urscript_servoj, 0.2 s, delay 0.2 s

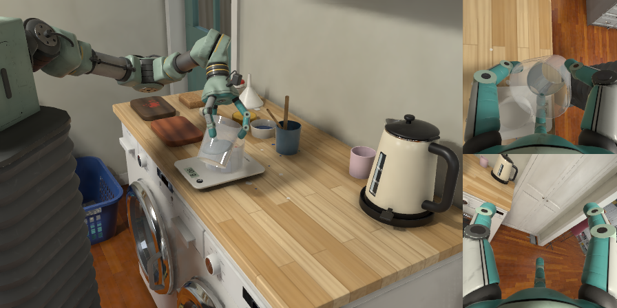R joints -49 52 91 137 -78 62 -131, 303 -399 392, 87 46 -17, 49 -86 16, 142, tips 0 -82 147, 71 41 147, -71 41 147. L joints 32 59 -13 107 125 -104 139, 478 319 162, 28 -55 -78, -29 -83 48, 76, tips 0 52 146, 35 -18 146, -41 -21 146. Torso joints 443. Camera 784 -641 624, -26 85 -45, 96 29 0
servoj([-0.8504, 0.9068, 1.5919, 2.3927, -1.3638, 1.0873, -2.2941]) # right
rq_move(0) # right
set_thumb([0.000, -0.082, 0.147]) # right
set_index([0.071, 0.041, 0.147]) # right
set_middle([-0.071, 0.041, 0.147]) # right
servoj([0.5625, 1.0290, -0.2303, 1.8642, 2.1788, -1.8194, 2.4305]) # left
rq_move(118) # left
set_thumb([0.000, 0.052, 0.146]) # left
set_index([0.035, -0.018, 0.146]) # left
set_middle([-0.041, -0.021, 0.146]) # left
set_torso([0.443])

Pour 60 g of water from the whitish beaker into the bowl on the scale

servoj([-0.8511, 0.9085, 1.5904, 2.3919, -1.3656, 1.0855, -2.2924]) # right
servoj([0.2826, 1.1706, -0.0065, 1.7710, 2.3667, -1.7378, 2.3287]) # left
rq_move(144) # left
set_thumb([0.000, 0.026, 0.141]) # left
set_index([0.009, -0.001, 0.136]) # left
set_middle([-0.010, 0.003, 0.134]) # left
